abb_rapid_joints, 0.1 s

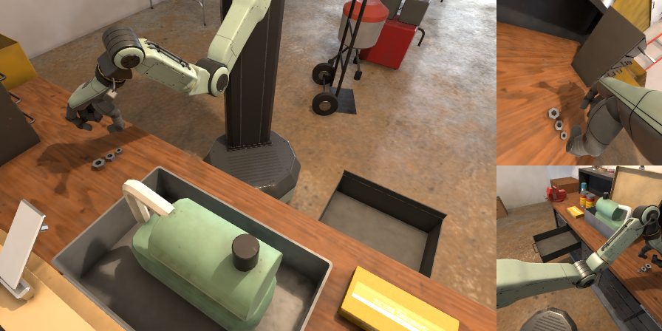R joints 46 48 86 -34 -110 42, 478 -554 380, 0 0 -100, -29 -96 0, 25, tips 22 26 129, 23 87 130, 8 53 90, -13 48 80. Torso joints 508. Camera 1140 -312 920, -64 16 -75, 22 98 3
MoveAbsJ [46.2,47.8,86.4,-33.9,-110.4,41.8], vmax, fine, tool0;
g_MoveTo 24.9;
Set_thumb [22.4,25.8,129.0];
Set_index [22.5,86.9,130.0];
Set_middle [8.0,52.6,89.7];
Set_ring [-13.3,48.2,79.6];
Set_torso [508.1];

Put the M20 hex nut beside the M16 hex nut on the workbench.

Stop;
